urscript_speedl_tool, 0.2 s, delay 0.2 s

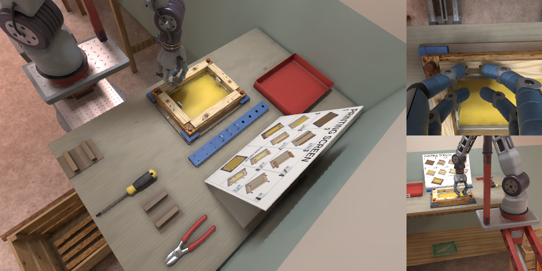R -56 605 522, -1 100 -1, 76 1 65, 21, tips 18 -18 146, 18 18 146, -18 15 146, -18 -15 146. Base. Camera 1505, 9 90 43, 100 -10 0

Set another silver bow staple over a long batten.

speedl(in_tool([0.002, 0.001, 0.002, 0.00, 0.00, 0.00]), a=5)
rq_move(244)
set_thumb([0.000, 0.000, 0.000])
set_index([0.000, 0.000, 0.000])
set_middle([0.000, 0.000, 0.000])
set_ring([0.000, 0.000, 0.000])
set_base([0.000, 0.000, 0.00])
